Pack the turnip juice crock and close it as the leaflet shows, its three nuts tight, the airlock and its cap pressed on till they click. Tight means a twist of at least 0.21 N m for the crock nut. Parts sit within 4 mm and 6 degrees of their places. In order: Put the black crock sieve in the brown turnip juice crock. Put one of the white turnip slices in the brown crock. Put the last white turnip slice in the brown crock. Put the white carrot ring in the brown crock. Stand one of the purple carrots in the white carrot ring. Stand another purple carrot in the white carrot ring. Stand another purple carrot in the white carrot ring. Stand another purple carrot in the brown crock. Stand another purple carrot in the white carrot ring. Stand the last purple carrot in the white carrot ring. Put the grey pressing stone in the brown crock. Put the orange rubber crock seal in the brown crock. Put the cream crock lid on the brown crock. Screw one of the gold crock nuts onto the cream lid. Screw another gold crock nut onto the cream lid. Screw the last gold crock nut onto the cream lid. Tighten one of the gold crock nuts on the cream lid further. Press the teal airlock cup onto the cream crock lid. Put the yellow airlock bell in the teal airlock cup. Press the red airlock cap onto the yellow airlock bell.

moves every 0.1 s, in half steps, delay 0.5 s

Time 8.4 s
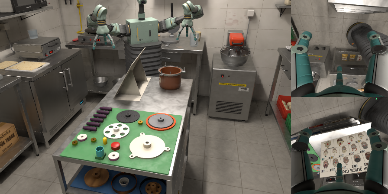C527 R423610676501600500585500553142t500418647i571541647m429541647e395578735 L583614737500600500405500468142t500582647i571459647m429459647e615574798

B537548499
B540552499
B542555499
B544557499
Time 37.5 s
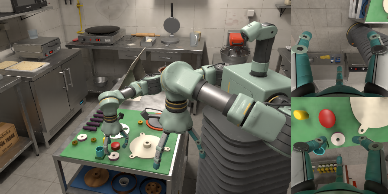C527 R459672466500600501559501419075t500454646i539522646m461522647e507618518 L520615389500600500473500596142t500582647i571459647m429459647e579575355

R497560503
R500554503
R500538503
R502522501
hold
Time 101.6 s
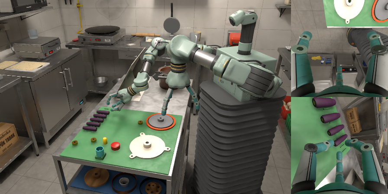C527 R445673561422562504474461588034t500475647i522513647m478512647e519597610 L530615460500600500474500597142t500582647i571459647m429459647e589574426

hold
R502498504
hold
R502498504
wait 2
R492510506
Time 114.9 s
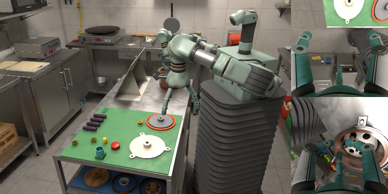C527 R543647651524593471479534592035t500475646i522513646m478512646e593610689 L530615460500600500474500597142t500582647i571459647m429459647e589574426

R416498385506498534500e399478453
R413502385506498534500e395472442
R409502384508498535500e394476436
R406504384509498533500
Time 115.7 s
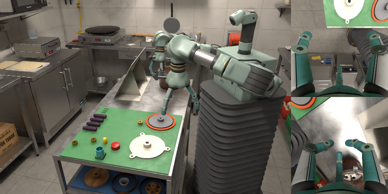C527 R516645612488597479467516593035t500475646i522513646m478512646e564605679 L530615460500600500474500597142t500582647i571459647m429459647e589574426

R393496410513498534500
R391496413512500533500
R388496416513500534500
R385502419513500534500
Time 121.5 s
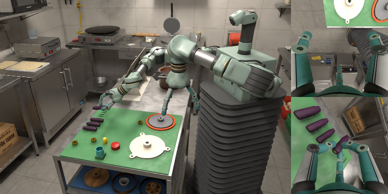C527 R433666554423564502486480597019t500481646i512506643m483511646e518609608 L530615460500600500474500597142t500582647i571459647m429459647e589574426

R547408534456536490500
R557412541456536490500
R569422549455536489500
R579434555456536487500t500511495i493497497m514485491
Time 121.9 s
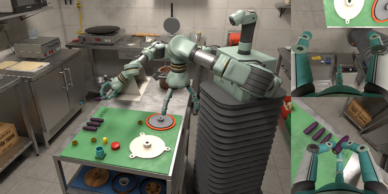C527 R436651556427568498504508600019t500481646i511507643m483510646e519603614 L530615460500600500474500597142t500582647i571459647m429459647e589574426

R588446560457538486500t500513494i491496495m516484489
R596458563459538487500t500515493i490495494m518483487
R602470568460538485500
R607482575460538485500
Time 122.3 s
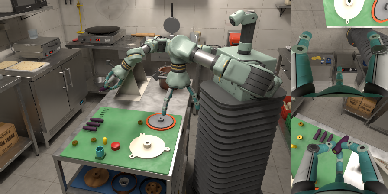C527 R443636561430572495525531592019t500481646i511507643m483510646e522596623 L530615460500600500474500597142t500582647i571459647m429459647e589574426

R610490583460540485500i491495495
R614494588461540484500
R616498592461540484500
R617498594464538484500
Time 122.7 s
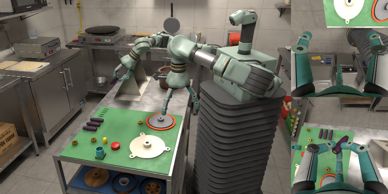C527 R457628571434575491546549574018t500481646i510506643m483510646e528593637 L530615460500600500474500597142t500582647i571459647m429459647e589574426

R615500597467536483500
R610500603469534485500
R602498609471532484500
R598496611473530486500t499515493i492496496m518483487
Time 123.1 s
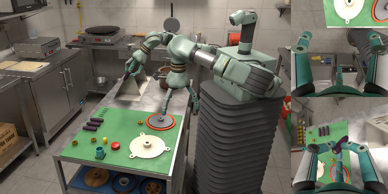C527 R475626585438578488564559549018t500481646i510506643m483510646e537595653 L530615460500600500474500597142t500582647i571459647m429459647e589574426

R595496614476528485500
R594496616477528487500
R593498617480526489500
R590498618482524490500t499514494i495497498m516484489
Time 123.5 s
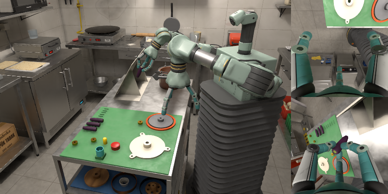C527 R493626601442580485577560523018t500481646i510506643m483510646e552599670 L530615460500600500474500597142t500582647i571459647m429459647e589574426

R586500619485520490500t499511495i499500500m512486492e631548530
R579504624485518490500t499511495m513486491e624552519
R575512626486516491500t499511495
R574522628488516493500t499513494i497498498m515484489
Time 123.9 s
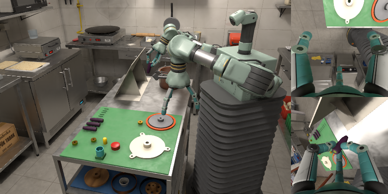C527 R508626621446582482583555502018t500481646i510506643m483510646e573605683 L530615461500600500474500597142t500582647i571459647m429459647e589574426

R572540621492514494500t499511495i499500500m514485491
R570562610494512495500t499511495e617546487
R557584588495508496500t499511495e605548483
R540604564t499511495e582552479
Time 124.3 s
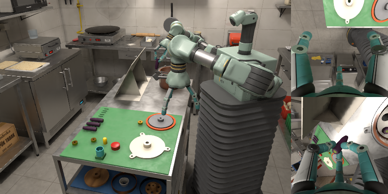C527 R521627641448583481586550487019t500481646i511506644m482510646e596613690 L530615460500600500474500597142t500582647i571459647m429459647e589575426

R524604540498502499500e555548480
R510586519e533538485
R503556505t499513494i497498498m516484489e515522491
Rt499514493i495497497m517483488
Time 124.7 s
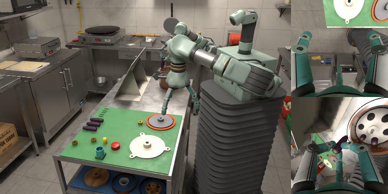C527 R532634661450584480586546478019t500481646i511507644m483510646e617621690 L530615461500600500474500597142t500582647i571459647m429459647e589574426

Rt499511495i500499499m514486490
R504498498t499511495
Rt499511495
Rt499511495i499500500
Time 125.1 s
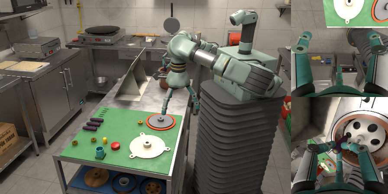C527 R536651668450584479586545476019t500481646i511507644m483510646e629629687 L530615461500600500474500597142t500582647i571459647m429459647e589574426

hold
hold
R503496497
hold
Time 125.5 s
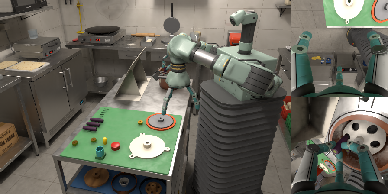C527 R535653668450584480586545476019t500481646i512506643m483510646e630630686 L530615460500600500474500597142t500582647i571459647m429459647e589574426

hold
R503496497
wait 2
R500500497495500496500
R495504496491500492500
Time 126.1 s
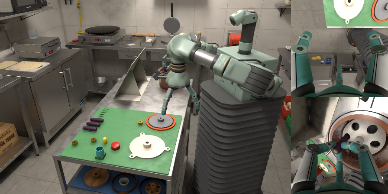C527 R536653668450584480586545476019t500481646i512507644m483510646e630630686 L530615461500600500474500597142t500582647i571459647m429459647e589574426

R493516496489500491500
R493528496491500492500
R495540496
R498544496
R500540497
R501534496e501520496
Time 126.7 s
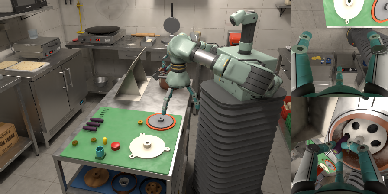C527 R535653667452585478587543475019t500481646i512507644m483510646e629630686 L530615461500600500474500597142t500582647i571459647m429459647e589574426

R500528497
R501524498
hold
R503506500
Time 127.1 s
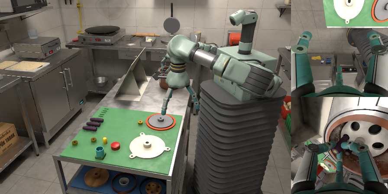C527 R534660667455585475588539473019t500481646i512507644m483510646e628631687 L530615461500600500474500597142t500582647i571459647m429459647e589574426

hold
hold
hold
Rt500506498i499500500m507492496
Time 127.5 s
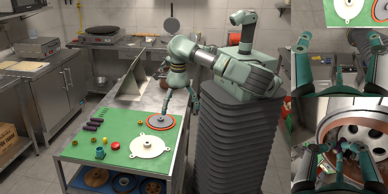C527 R533665667455585475588539473019t500481646i512507644m483510646e628633686 L530615460500600500474500597142t500582647i571459647m429459647e589575426

R503496497t500499500i499500500m501500500
Rt500499500i501501500m499501500
Rt500498500i503502500m498501500
hold
Ri502501500
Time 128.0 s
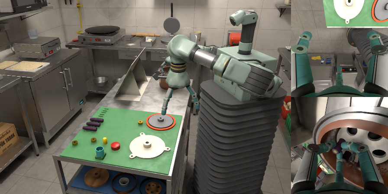C527 R533666667455585475588539473019t500481646i512507644m483510646e628634686 L530615461500600500474500597142t500582647i571459647m429459647e589575426

Ri502501500
Rt500499500i503502501m499500500
hold
R503494500t500499500i503502502m499500500
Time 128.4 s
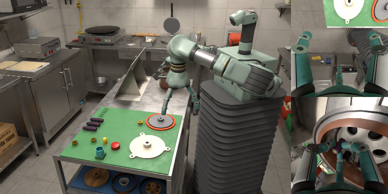C527 R533666667455585475588539473024t500478646i513508644m481512647e628634686 L530615461500600500474500597142t500582647i571459647m429459647e589575426

R503480500t500499500i503502502m499500500
R503456497i503502501
R499424489500498500500t500498500i504502501m498501500
R493394476502496501500e466464516
R483382455503494503500e441460519
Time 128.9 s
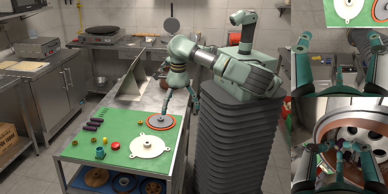C527 R533666667455585475588539473027t500477646i517510644m480512647e628634686 L530615461500600500474500597142t500582647i571459647m429459647e589575426

R467392426506492505500
R451420403509488508500
R438454387511484509500
R430480380512482510500
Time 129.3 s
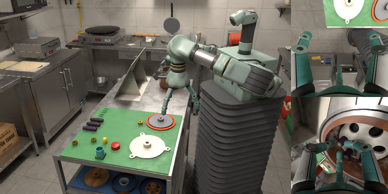C527 R533661666455585475588539473031t500476646i520512646m479512647e628631687 L530615461500600500474500597142t500582647i571459647m429459647e589575426

R427500378514478511500
R425510377517476514500
R424518375521474515500
R422522374523470516500
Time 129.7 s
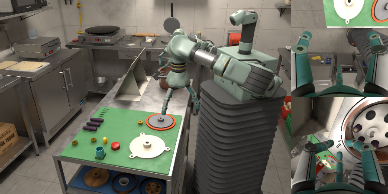C527 R529644657454585475588542478034t500475646i522512647m478513647e617625689 L530615461500600500474500597142t500582647i571459647m429459647e589574426

R419524374526468519500
R417524375529464518500
R417522377530462520500e352452435
R419520382533460519500e356452423
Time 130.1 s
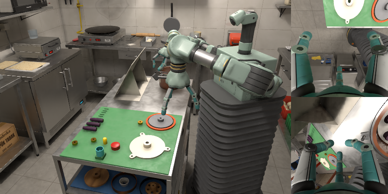C527 R517643637452584477587548492034t500475646i522512647m478513647e599617690 L530615461500600500474500597142t500582647i571459647m429459647e589574426

R424518388535460521500
R429518395538460520500
R429518400538460520500
R431518404539460519500
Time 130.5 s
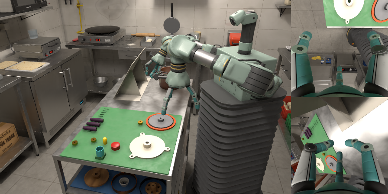C527 R503647617447583480582556514034t500475646i522512647m478513647e576608684 L530615460500600500474500597142t500582647i571459647m429459647e589574426

R431518407539460519500
R432516413542462519500
R434514417542462519500
R435512421543462517500e433478396
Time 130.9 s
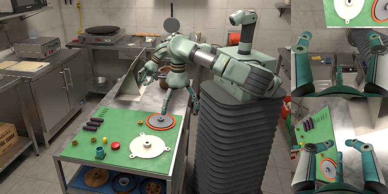C527 R490651598443580483569558543034t500475646i522512647m478513647e554601671 L530615460500600500474500597142t500582647i571459647m429459647e589574426

R437512425541462516500
R438512428543464514500
R438514431543464514500
R439514432545464514500
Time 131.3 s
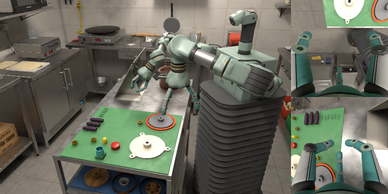C527 R478654582438577487550552569034t500475646i522512647m478513647e538598656 L530615460500600500474500597142t500582647i571459647m429459647e589574426

R441512436545464514500
R444512439547466512500
R447512441545466511500
R449514442545466511500
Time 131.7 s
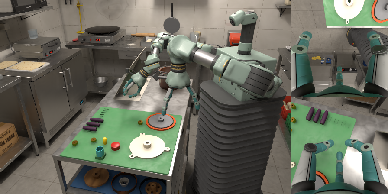C527 R467657569433574492529536589034t500475646i522512647m478513647e528595639 L530615460500600500474500597142t500582647i571459647m429459647e589574426

R449516445546466510500
R449520445548468511500
R451522447548468511500
R455530448545470508500
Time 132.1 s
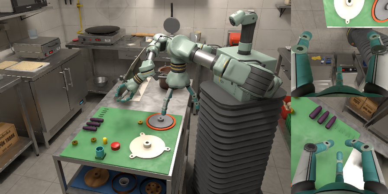C527 R457659559429570496508513599034t500475646i522512647m478513647e523593623 L530615460500600500474500597142t500582647i571459647m429459647e589574426

R456540453539474506500
R465546464527482504500
R478550479516490503500
R491540492
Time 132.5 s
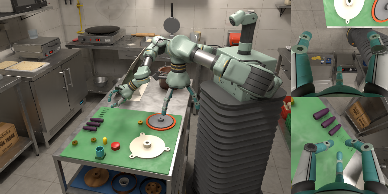C527 R448662549425566500489487598034t500475646i522512647m478513647e520594607 L530615460500600500474500597142t500582647i571459647m429459647e589574426

R498524499
hold
hold
hold
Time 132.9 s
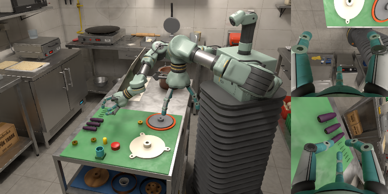C527 R440669541422562504475464590034t500475646i522512647m478513647e519599593 L530615460500600500474500597142t500582647i571459647m429459647e589574426

hold
hold
R502498504
R502498507
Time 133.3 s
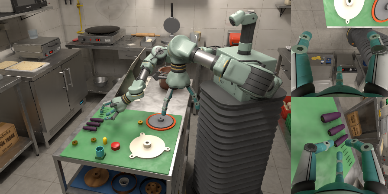C527 R438674539421562504474461588034t500475646i522512647m478513647e518603590 L530615460500600500474500597142t500582647i571459647m429459647e589574426

hold
hold
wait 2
R493512505
R482526509
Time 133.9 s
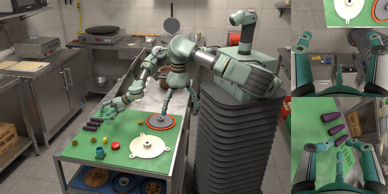C527 R438674540421562504474461588034t500475646i522512647m478513647e518604590 L530615460500600500474500597142t500582647i571459647m429459647e589574426

R473540511
R470542511
R473534511
R475522511500498503500
R478510511
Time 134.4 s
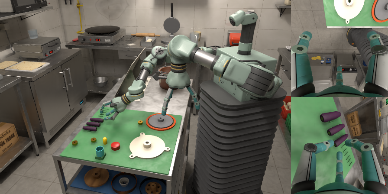C527 R438675540421562504474461588034t500475646i522512647m478513647e518604590 L530615460500600500474500597142t500582647i571459647m429459647e589574426

R482504509
R489500507500500500500
R496498505
hold
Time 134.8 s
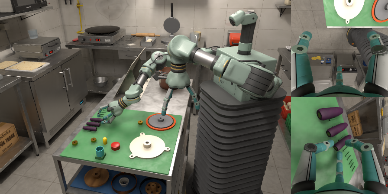C527 R432682541422562504474461588034t500475646i522512647m478513647e518611588 L530615460500600500474500597142t500582647i571459647m429459647e589574426

Rt500503500i496498500m504498500
Rt500504500m504497500
R503498505i496498500m504497500
Rt500504501i496497500m501500500
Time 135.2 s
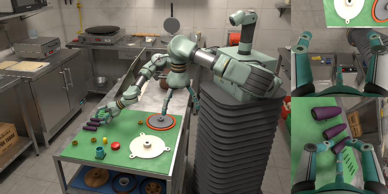C527 R429683542421561504474461588034t500475646i522512647m478513647e518614587 L530615460500600500474500597142t500582647i571459647m429459647e589574426

Rt500503499i496497498m505497498
Rt500509496i489494494m513492493
Rt500514492i483491489m520487488
Rt500514493i485492491m518487489
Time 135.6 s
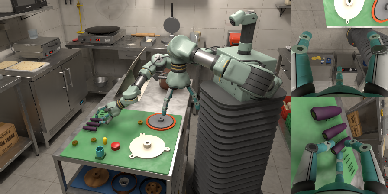C527 R429683542421561504474461588028t500478646i519511647m481511647e518615587 L530615460500600500474500597142t500582647i571459647m429459647e589574426

Ri487493492m517486489
Rt500508496i494497497m511489493
Rt500509495i492496496m513488492
Rt500508496i494497497m511488493
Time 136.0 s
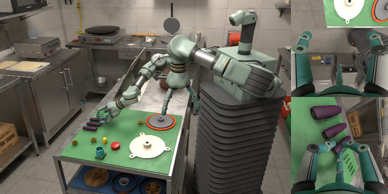C527 R429683543421561504474461588020t500480646i513507644m484512646e518615587 L530615460500600500474500597142t500582647i571459647m429459647e589574426

Rt500509496i493497497m512488493
Rt500511495i491496496m514487492
Rt500513494i490495495m516486490
R504484501t500514493i489494494m517485489
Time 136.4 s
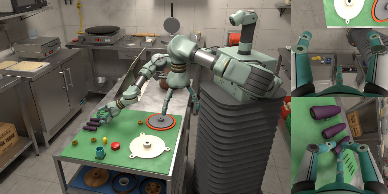C527 R429683543421561504474460588019t500481645i512506643m484512646e518614587 L530615460500600500474500597142t500582647i571459647m429459647e589574426

R504460501498502499500m516485489
R506434502490508500500
R506416505476518498500t500509496i497499499m510487493
R510412510464530496500
R512412510457536496500
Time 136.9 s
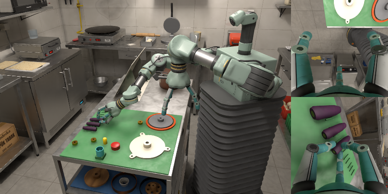C527 R429683543421561504474460588019t500480645i511506643m484511646e518615587 L530615460500600500474500597142t500582647i571459647m429459647e589574426

R514412511455538494500
R515412513457540496500
R520410517457540496500
R526408522457540496500m510486493e509446530
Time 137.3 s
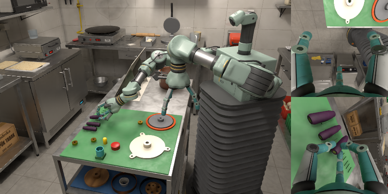C527 R429676543421562504477465591018t500481645i510505643m484511646e518609589 L530615460500600500474500597142t500582647i571459647m429459647e589574426

R534410528457542496500
R543414533457542496500t500511495m511485492
R551420539458542497500
R558424545458542497500i497499499
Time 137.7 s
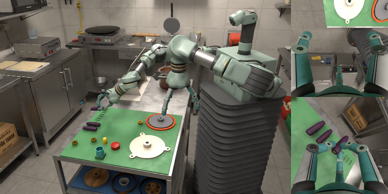C527 R431662544424565505496489599018t500480645i510505643m483511646e518601594 L530615460500600500474500597142t500582647i571459647m429459647e589574426

R565432553458542497500t500513494i495498497m514484490
R571442558460544495500t500514493i493496496m516483488
R576452562460544495500t500515493
R582462564461544497500i494497497m516482488
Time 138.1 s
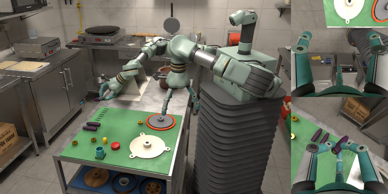C527 R436647548427569506520513597018t500480645i510505643m483510646e520591601 L530615460500600500474500597142t500582647i571459647m429459647e589574426

R589472568461546497500
R592482571463546495500
R593490576463546495500
R595496580463546495500
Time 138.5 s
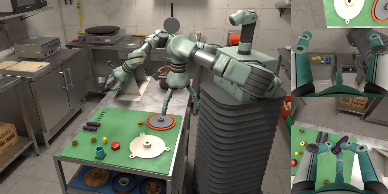C527 R446636556430571506542534584018t500480645i509505642m483510646e523583613 L530615460500600500474500597142t500582647i571459647m429459647e589574426

R598498588464546496500
R602498594464548496500i495498498
R604498601466548498500
R603498605466546498500
